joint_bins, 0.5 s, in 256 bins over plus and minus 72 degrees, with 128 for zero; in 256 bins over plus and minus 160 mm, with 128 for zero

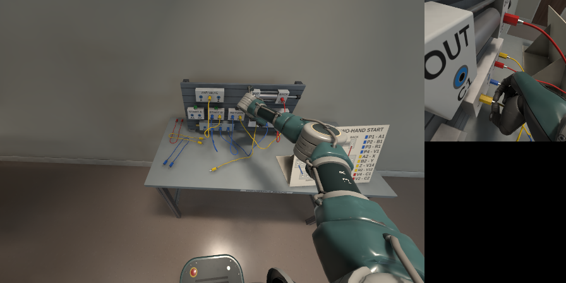R joints 76 29 -87 53 42 -81 139, 737 -315 923, 45 1 -89, -15 -98 -9, 0, tips 16 37 106, 19 53 108, 7 44 67, -10 41 60, -22 40 54. Torso joints 730. Base. Head -5 48. Camera 126 -11 1451, 67 -6 -74, -9 -100 0

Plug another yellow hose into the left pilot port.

127 134 128 139 127 125 132 1 129 131 126 130 125 125 128 129 127 128 129 126 128 129 127 128 129 128 128 128 128
